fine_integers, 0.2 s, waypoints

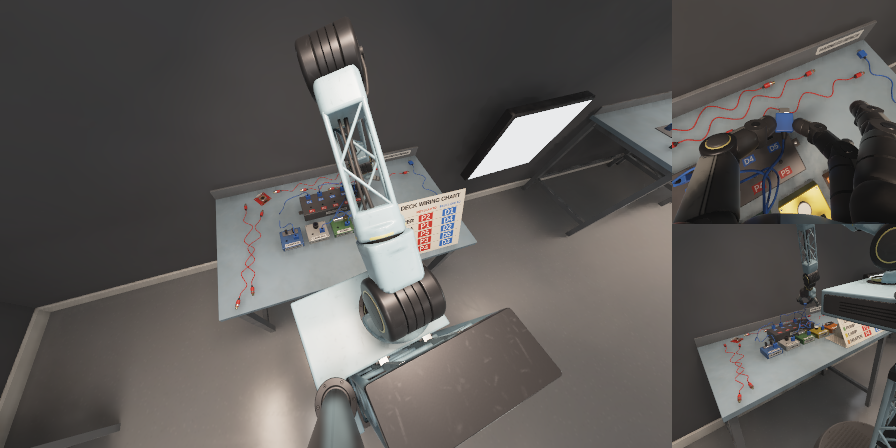R 732 -282 1055, 55 -37 -74, -58 -82 -2, 21, tips 0 -22 176, 30 94 176, 0 22 178, -30 95 176. Camera 3 175 1888, 49 -21 -85, -40 -92 0
73213,-28156,105513,26277,-8432,10132,2055,0,-2221,17582,3034,9432,17618,0,2165,17785,-3034,9493,17639

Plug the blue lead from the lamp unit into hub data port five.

74999,-28886,101263,26341,-7861,10492,584,0,-1692,17391,3034,9499,17611,0,1378,17524,-3034,9543,17629
